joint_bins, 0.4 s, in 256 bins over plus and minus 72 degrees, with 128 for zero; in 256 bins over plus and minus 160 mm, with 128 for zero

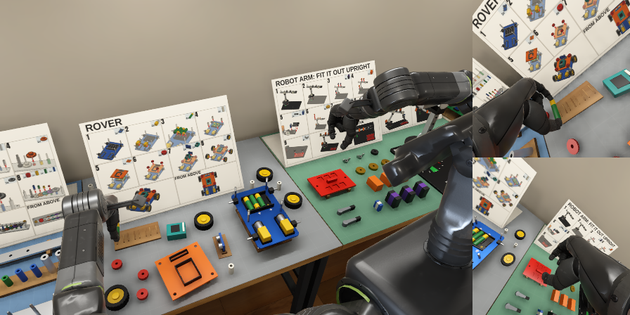R joints 130 42 -82 122 88 -100 85, 424 -129 243, 0 0 -100, 99 -11 0, 18, tips 15 24 124, 15 70 125, 7 43 74, -10 40 66, -21 39 59. L joints 123 71 -117 84 100 -49 -4, 575 451 64, 0 0 -100, -97 23 0, 29, tips 15 -16 124, 15 -75 125, 6 -45 63, -10 -43 56, -22 -42 51. Torso joints 183. Base. Camera -50 439 758, 67 -37 -64, -48 -88 0

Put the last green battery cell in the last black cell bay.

128 128 128 128 128 128 128 49 128 128 128 128 128 128 128 128 128 128 128 128 128 128 128 125 126 138 117 150 113 87 35 128 128 128 128 128 128 128 128 128 128 128 128 128 128 128 128 128 128 128
